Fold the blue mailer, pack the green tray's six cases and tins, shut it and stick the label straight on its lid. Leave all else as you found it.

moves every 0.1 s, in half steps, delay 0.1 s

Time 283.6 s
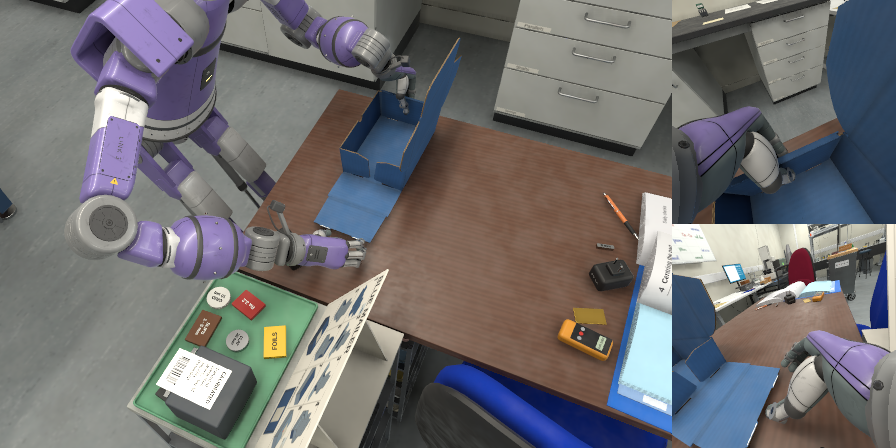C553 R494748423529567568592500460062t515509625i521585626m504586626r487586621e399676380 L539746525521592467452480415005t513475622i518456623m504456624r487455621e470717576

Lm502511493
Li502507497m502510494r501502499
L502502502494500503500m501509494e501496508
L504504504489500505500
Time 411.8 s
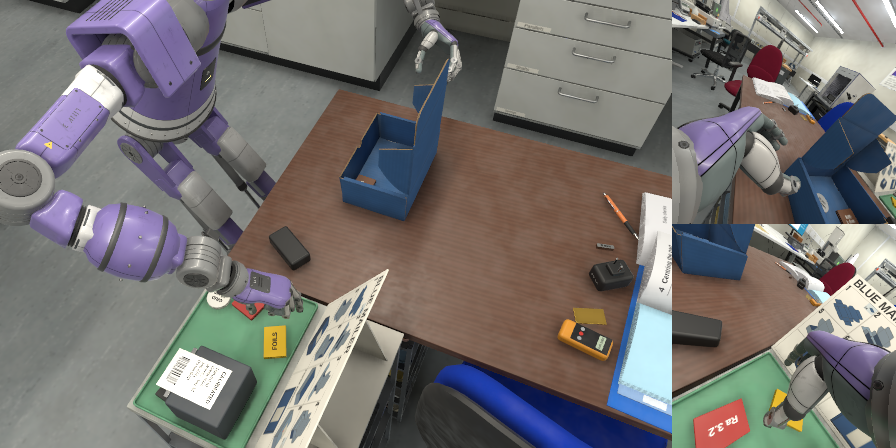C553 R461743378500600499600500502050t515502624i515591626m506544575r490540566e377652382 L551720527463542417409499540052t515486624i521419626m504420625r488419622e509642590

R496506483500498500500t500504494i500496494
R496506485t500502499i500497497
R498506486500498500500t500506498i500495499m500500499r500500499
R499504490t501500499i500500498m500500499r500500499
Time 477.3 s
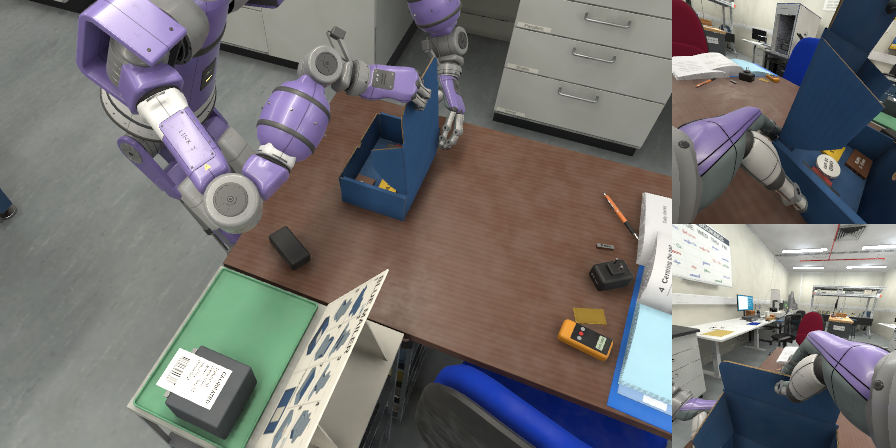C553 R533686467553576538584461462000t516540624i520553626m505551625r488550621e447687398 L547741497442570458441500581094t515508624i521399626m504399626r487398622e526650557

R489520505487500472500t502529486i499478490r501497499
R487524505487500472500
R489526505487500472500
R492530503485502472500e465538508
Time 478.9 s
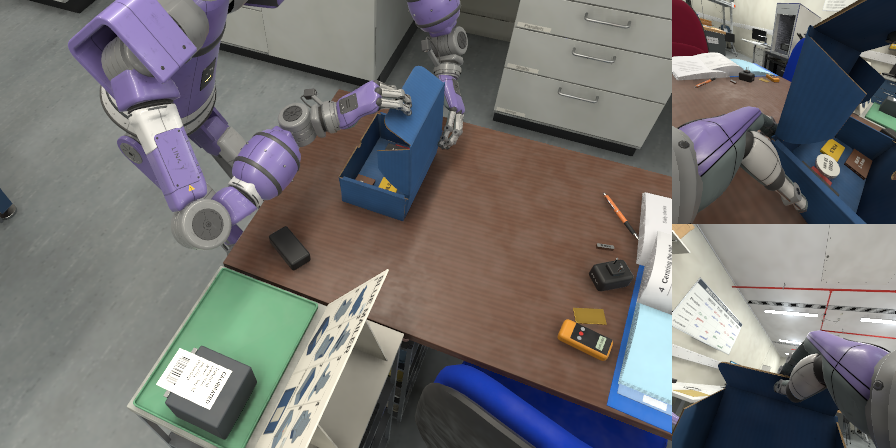C553 R528693469590539522543412481000t517541624i522553626m505553626r487553622e429705403 L547741497442570458441500581094t515508624i521399625m504399626r487398622e526650557

R502524500492500483500
R500530500489502475500
R500532500489502473500i497481492r502492496e490514513
R502534500487500472500
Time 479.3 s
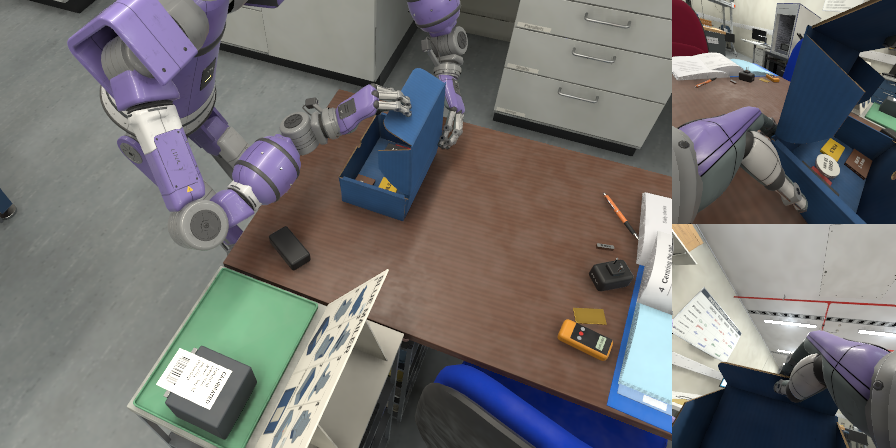C553 R527695469594527519530405486000t517541624i522553626m505553626r487553623e427709405 L547741497442570458441500581094t515508624i521399625m504399626r487398622e526650557

R502532498487500474500
R502532500487500474500
R502530500489500473500
R502524500492500481500
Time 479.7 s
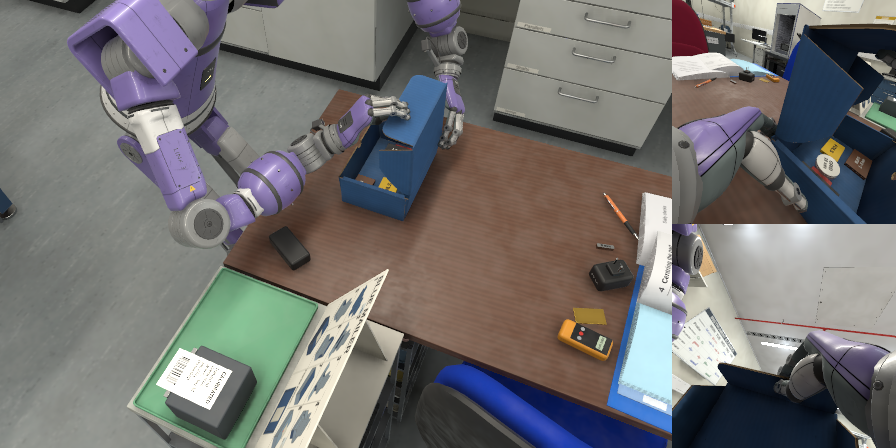C553 R527699469598511517512401495000t517541624i522552626m505553626r488553623e427709407 L547741497442570458441500581094t515508624i521399625m504399626r487398622e526650557

R504514500497500492500
R504510500500500500500
hold
hold
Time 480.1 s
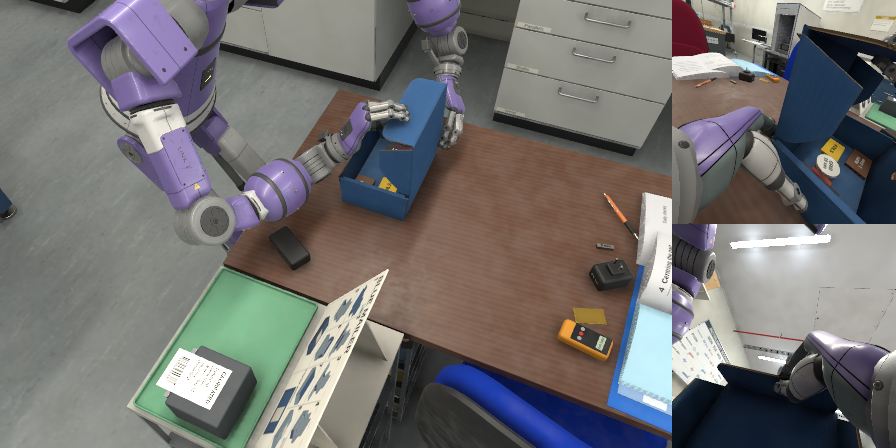C553 R527701469598502517502400499000t517540624i522552626m505553626r488553623e429710408 L547741497442570458441500581094t515508624i521399625m504399626r487398622e526650557

R502506500t503524489i497486494m500491496r501493497
R502504502t501509497i499494498m500497499r500497499
R500500502t500499500i501500500m500501500r500501500
R498498502i501501500r500501500
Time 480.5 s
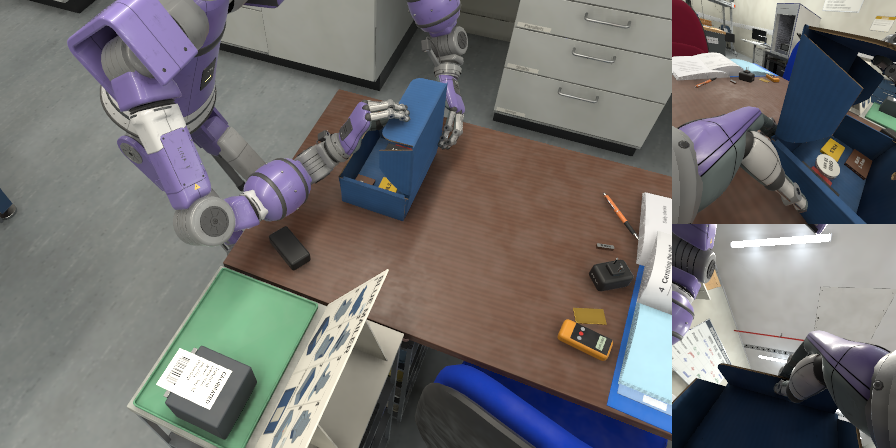C553 R527701469598502517502400499000t516540624i521553626m505554626r487554623e429710408 L547741497442570458441500581094t515508624i521399625m504399626r487398622e526650557

R491492505501500506500t500498499i501502500m500502499r500502500
R485486506501500512500t500498500i500502500m500502500r500502500
R477480503502500516500t500495500i500505499m500505499r501506499
R476474499502500516500t499490501i499512499m500509500r500511499
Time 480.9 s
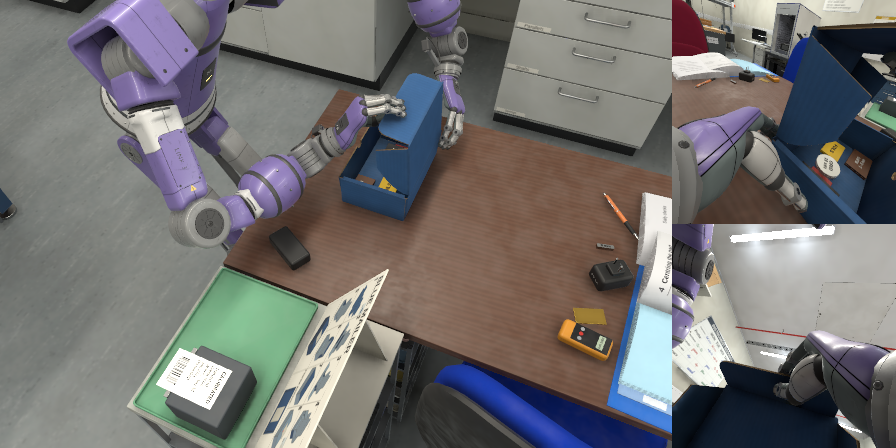C553 R524698471598509518509400498006t516537624i523558627m505557626r488557623e425710406 L547741497442570458441500581094t515508624i521399625m504399626r487398622e526650557

R482468502501500522500t499485500i500517497m500513499r500515499
R489462507503500529500t499482500i499521497m500516500r500516500
R495460511502500532500t500481500i498524495m499517500
R498462514502500532500t500481500i498518499m499518500r500516500e525486491
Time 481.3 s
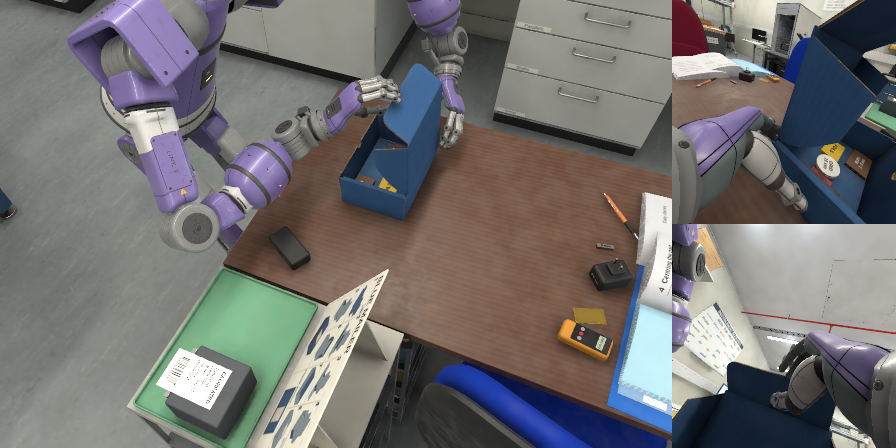C553 R521692471595525518526403496039t515521624i522577624m505572625r488573622e422709404 L547741497442570458441500581094t515508624i521399625m504399626r487398622e526650557

R502466516502500530500i500509502m499513500r500513500
R506470517502500532500t500493500i501501503m500508500r500511500
R512470516502500534500t500498500i501497502
R517472512502498534500
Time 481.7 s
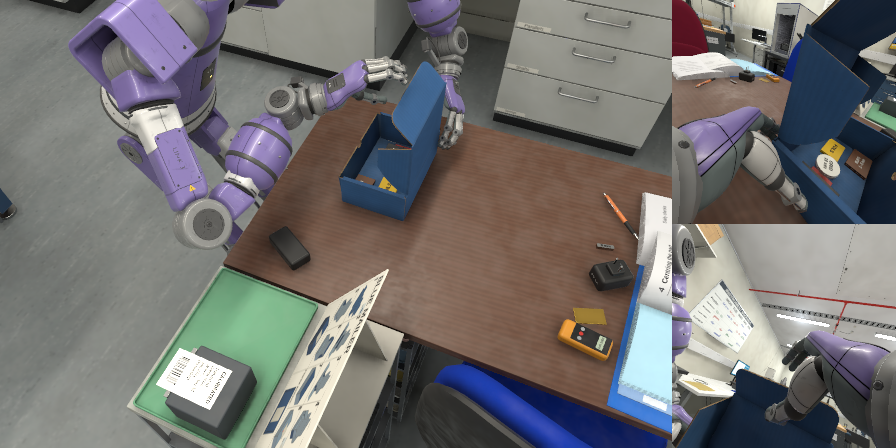C553 R522685475586548518550413495069t515505624i521589625m504588625r488588622e433704403 L547741497442570458441500581094t515508624i521399625m504399626r487398622e526650557

R523470511502498534500
R525470509502500532500
R529474509502500532500e574448507
R533478510502500534500
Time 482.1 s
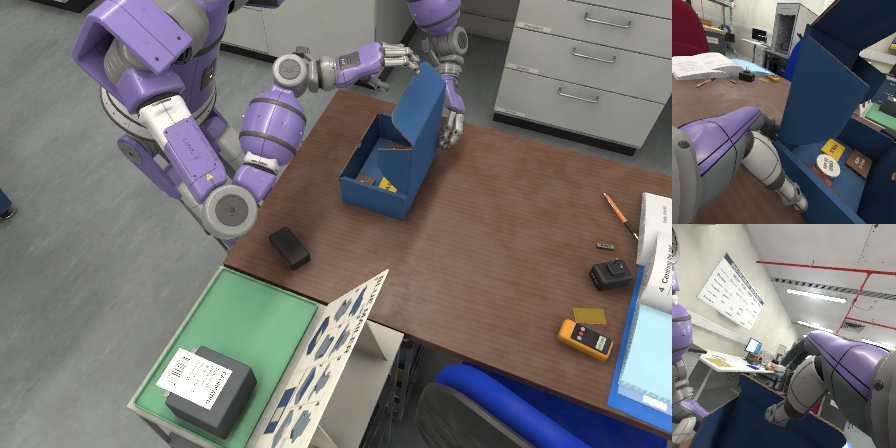C553 R526680477572566520568427494068t515505624i521588625m504588625r488589622e448695404 L547741497442570458441500581094t515508624i521399625m504399626r487398622e526650557

R537482508502500534500
R535488508502500532500
R534494506502500532500
R536496506502500534500
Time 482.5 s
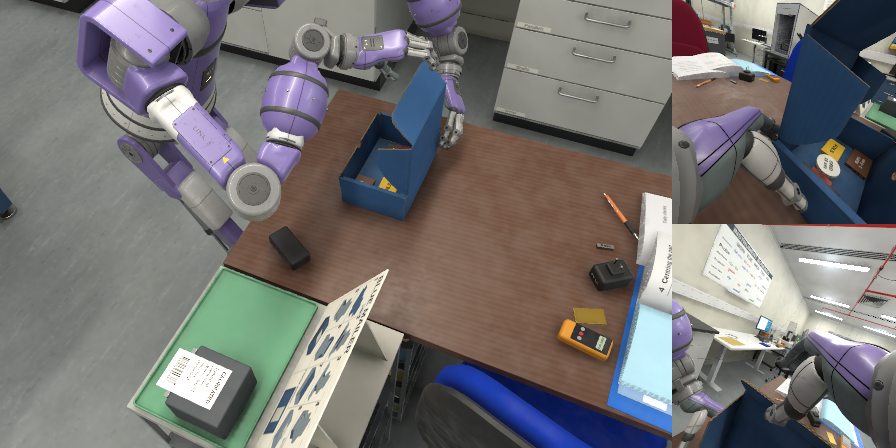C553 R533678479554582521584446493068t515505624i521588625m504588625r488589622e459686407 L547741497442570458441500581094t515508624i521399625m504399626r487398622e526650557

R536498504502500532500e540456519
R536496504502500532500
R536494502502500532500
R538496502502500532500
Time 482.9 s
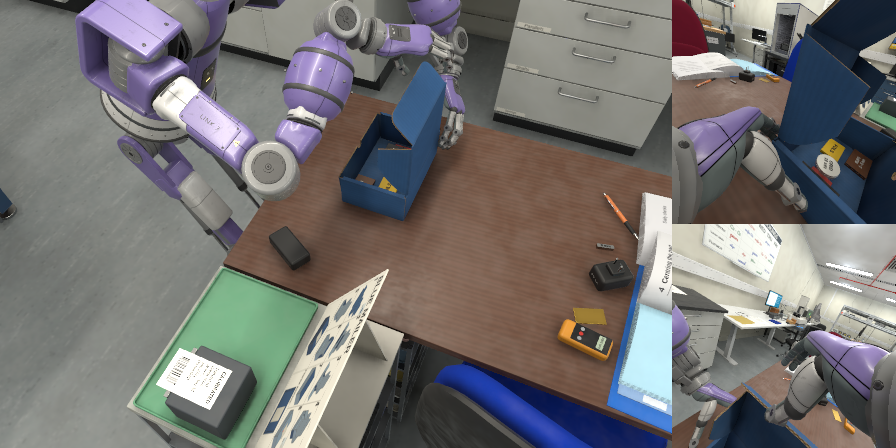C553 R540678480533592522594468492068t515505624i521588625m504588625r488589622e468677412 L547741497442570458441500581094t515508624i521399625m504399626r487398622e526650557

R544500501502500532500
R546508501502500532500
R548520500502500532500
R544530499502500530500
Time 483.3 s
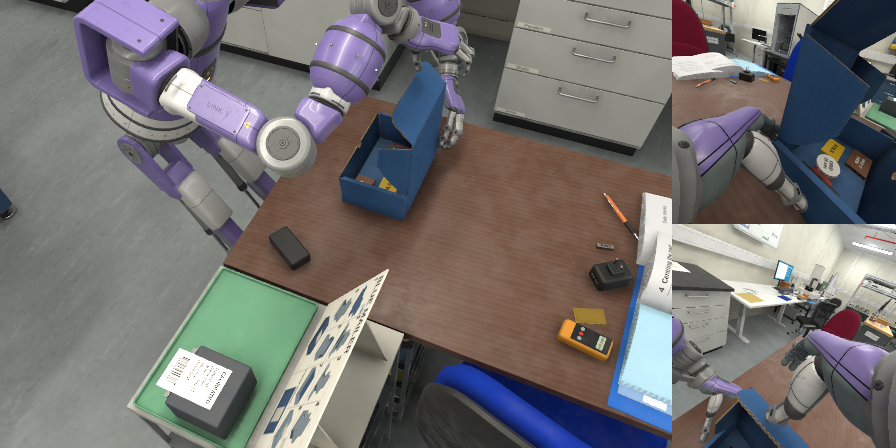C553 R547679480513596524599489492068t515505624i521588625m504588625r488589622e473671417 L547741497442570458441500581094t515508624i521399625m504399626r487398622e526650557

R528524499502500518500
hold
R502500500
hold
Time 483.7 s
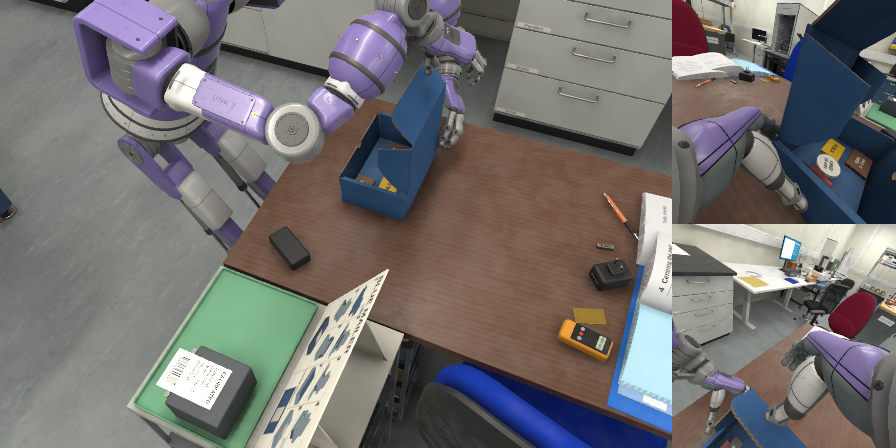C553 R552683480502597525600500493068t515505624i521588625m504588625r488589622e476669423 L547741497442570458441500581094t515508624i521399625m504399626r487398622e526650557

hold
R500500500
hold
R492508503
R481522510 L498500502
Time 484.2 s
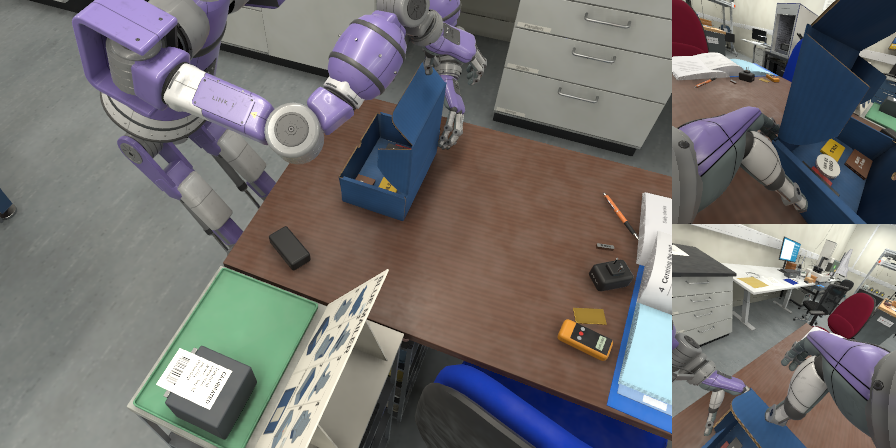C553 R551683480502597525600500492068t515505624i521588625m504588625r488589622e476669423 L547741497442570458441500581094t515508624i521399625m504399626r487398622e526650557

R468530514
R462526518498500498500 L498500502
R455520519498502496500e486520486 L498500502
R453520519499502494500 L498500502
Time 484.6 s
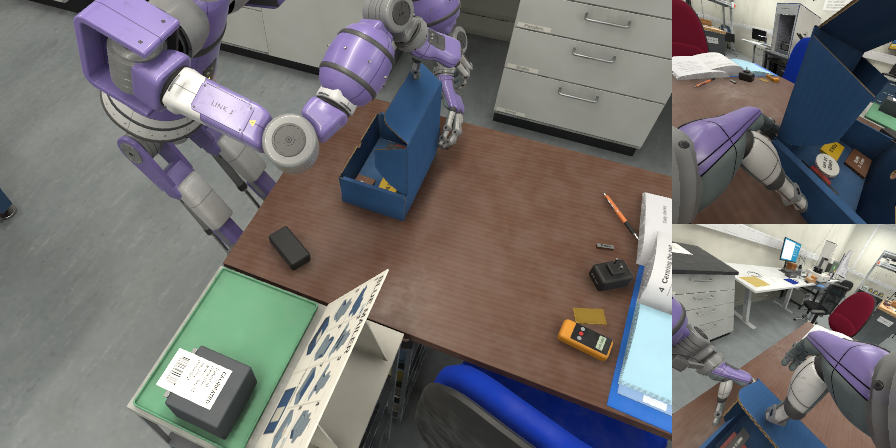C553 R544688484504597524600498492068t515506624i521588625m504588625r488589622e474674420 L547741497442570458441500581094t515508624i521399625m504399626r487398622e526649558

R452520518501502492500 L498500502
R453524519499502490500
R456524517499502488500
R455528519499502488500 L500500500
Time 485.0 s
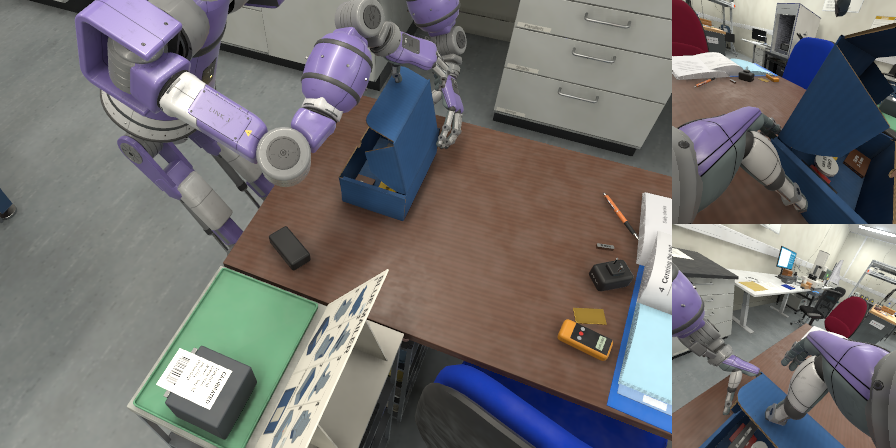C553 R534693487512596524599490490067t515507625i521588625m504588625r488589622e470681418 L547741498442570458441500581094t515508624i521399625m504399626r487398622e526649558

R456530517499504488500
R458534515497504488500t500498500
R462538514497504488500e479530493
R469540510500504486500
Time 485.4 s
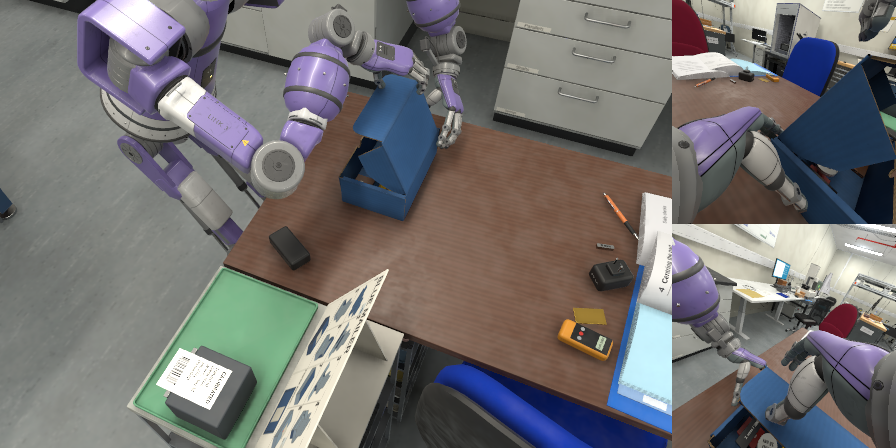C553 R527698490521595523598482488067t515507625i521588625m504588625r488589622e467686418 L547741498442570458441500581094t515508624i521399625m504399626r487398622e526649558

R473542509500504486500t499498500
R473546509498504486500
R479538508497502488500
Rt498498499
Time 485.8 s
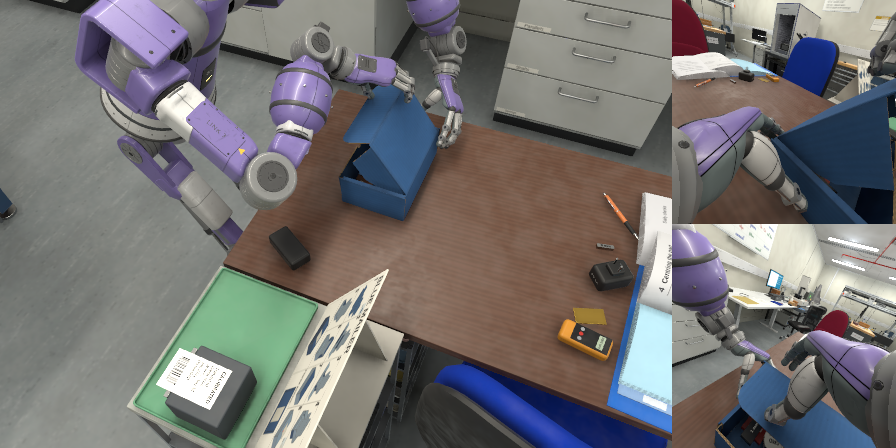C553 R521707493532592521594471485068t516505625i521588625m504588625r488589622e460694417 L547741498442570458441500581094t515508624i521399625m504399626r487398622e526649558

R498506500500500498500
hold
Rt498500500
R498506502
R494516503500500498500
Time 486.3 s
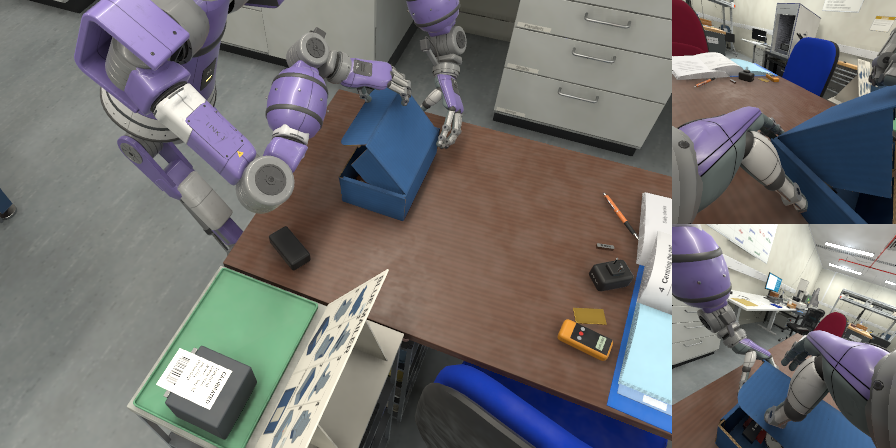C553 R521708493533592521594470485069t515504624i521588625m504588625r488589622e459695417 L547741498442570458441500581094t515508624i521399625m504399626r487398622e526649558

R492524503t498501500e490508499
R494530503
R498530502t498502500
R500532500500500504500
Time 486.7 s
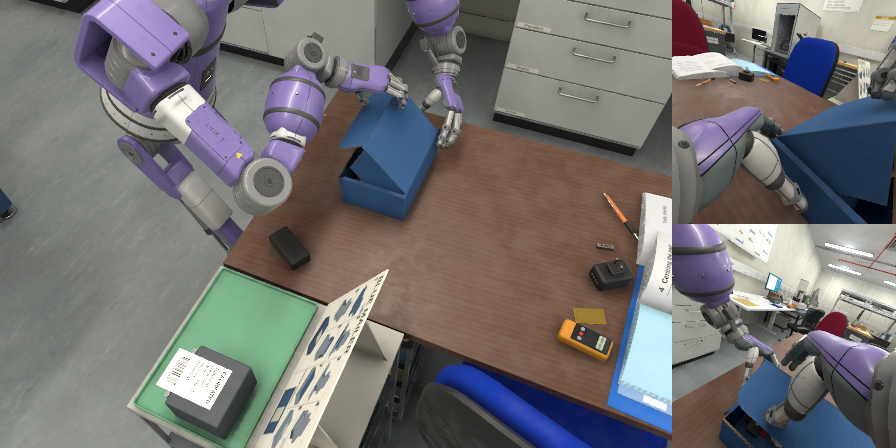C553 R519712493533592521594469485069t515504624i521588625m504588625r488589622e458697417 L547741498442570458441500581094t515508624i521399625m504399626r487398622e526649558

R500530500t499502501
R500530498500500500500
R500530498499500494500
R502532496499502494500t499503500e487510494
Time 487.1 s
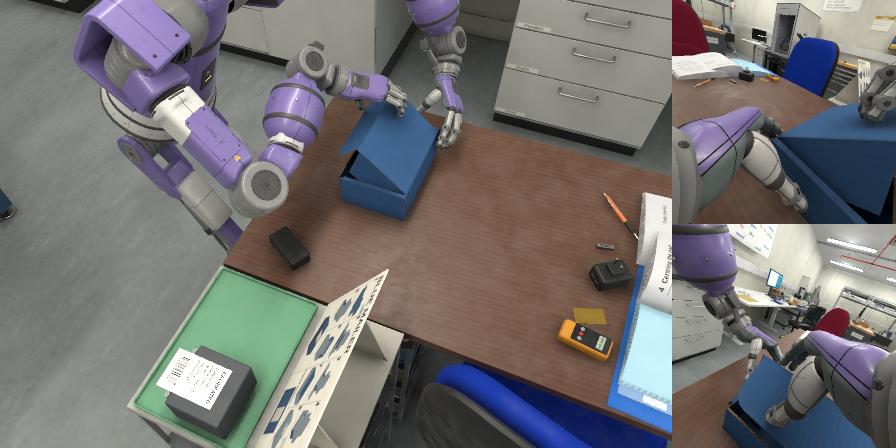C553 R519718493532592521594471485069t515504625i521588625m504588625r488589622e456699417 L547741498442570458441500581094t515508624i521399625m504399626r487398622e526649558

R507532495501502494500
R513528493t498504500
R511522493t499503500i500498500m500499500r500496500
R507512495498500498500t500508500i499496500m500497500r500494500
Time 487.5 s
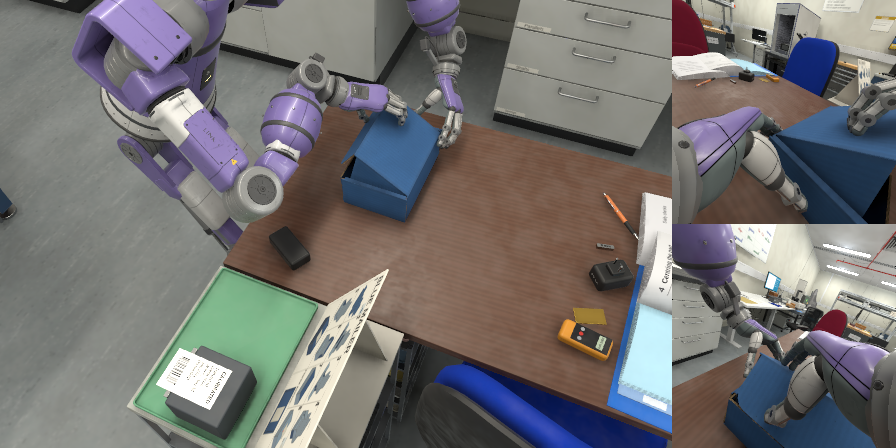C553 R520725493535591521593468484071t515503624i521588625m504589625r488589622e453702416 L547741498442570458441500581094t515508624i521398625m504399626r487398622e526649558

hold
Rm500498500r500500499 Li500502501
Ri500498500r500500499
Rt499506500
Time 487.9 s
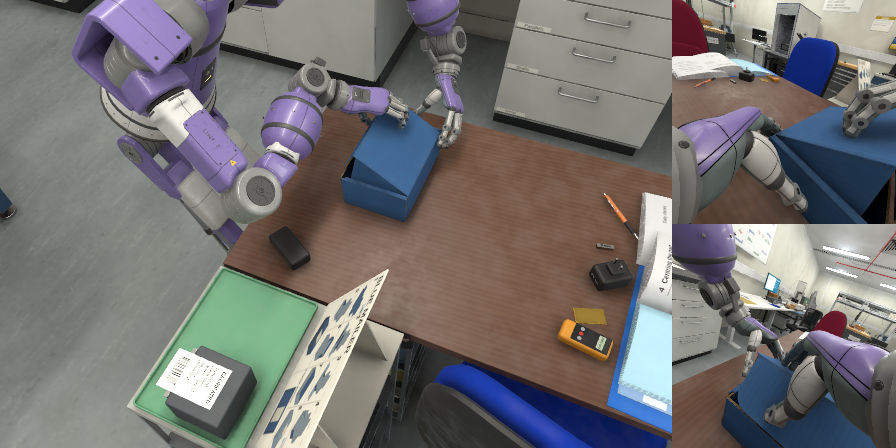C553 R521725492536591521593466484068t516504624i521586625m504587625r488586622e452702416 L547741498442570458441500581094t515508624i521398625m504399626r487398622e526649558

Rt499503500i501500500
R504504498500502500500t498502500
R508506497500504500500t498501500m499500500 Li500503501
R513506495500504502500i499500500
R515504494502502504500m500501500
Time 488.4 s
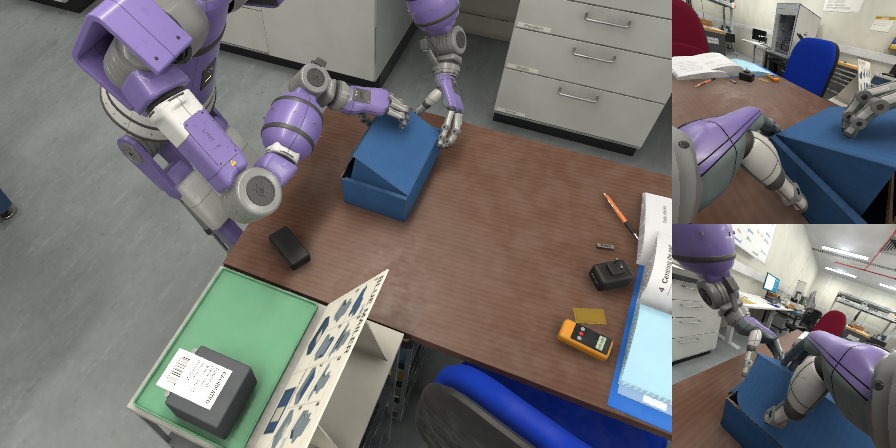C553 R521726492537591520593466483070t516502624i522587625m504587625r488585621e452702417 L547741498443570458441500581094t515508624i521398625m504399626r487398622e526649558

R511502495
R506502497500500502500t499505501
Rt499506501i500499500m500499500r500499500
Rt499507501i500498500 Li501503500
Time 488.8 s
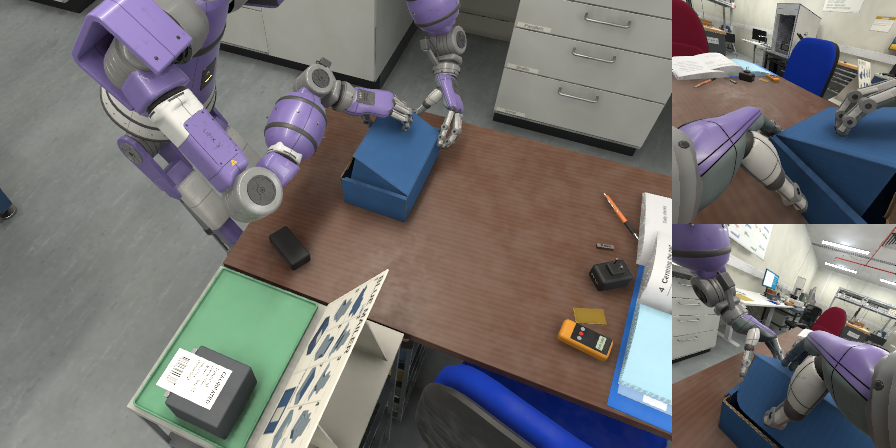C553 R523727491534592520593469482072t516501624i521587625m504588625r488585621e453702417 L547741498443570458441500581094t515508624i521398626m504399626r487398622e526649558

Rt499510500i500497500m500498500
hold
R502500500m500498500 Li500503500
Rt500506500
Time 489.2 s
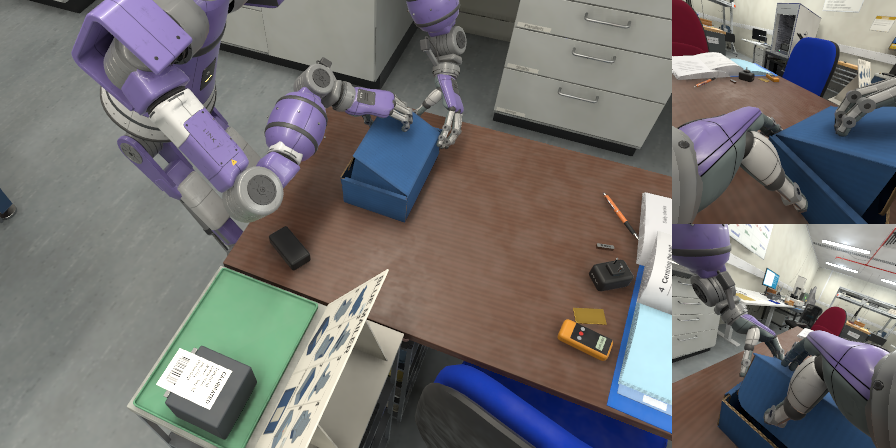C553 R523726491534592520593469483068t515504624i521586625m504588625r488585621e453702417 L547741497442570458441500581094t515508624i521399625m504399626r487398622e526649558

Rt500504500i500499500m500499500
Rt500502500
R498506500500500496500t500501500i500501500
R494512499499502490500 Li500503502
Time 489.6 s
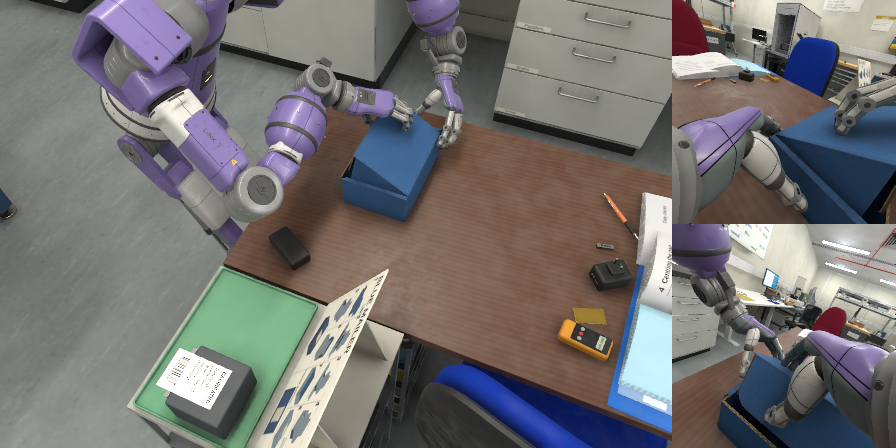C553 R523727491535591520593468482069t516503624i521586625m504587625r488585621e453702417 L547741497442570458441500581094t515508624i521399625m504399626r487398622e526649558

R490514499499502488500m499500500
R490514501499502490500t499502500
R494512501498500500500m500500499 Li500504501
R498508502499498508500m501499500e510492499
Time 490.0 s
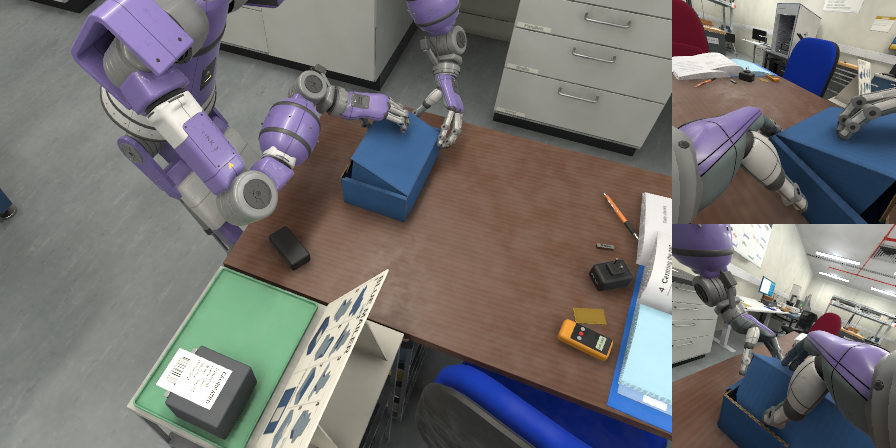C553 R521729491541589519591462482072t517502624i521587625m504589625r488586621e450704417 L547741498443570458441500581094t515508624i521399626m504399626r487398622e526649558

R500506502498496516500r500499500
R500504502500496518500
R500504502500496518500
R498506502498496518500t500502500i500501500m500499500r500503501
